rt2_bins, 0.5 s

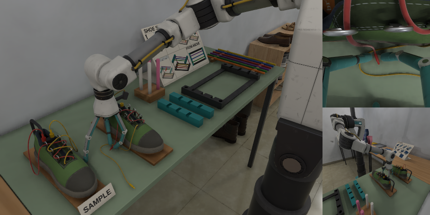R 546 45 816, 1 0 -100, -81 58 -1, 74, tips 0 -15 199, 13 8 200, -87 50 198. Camera -10 487 1419, 51 -67 -54, -80 -61 1

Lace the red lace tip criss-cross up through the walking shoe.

0 129 128 126 128 128 128 146 128 128 128 128 128 128 128 128 128
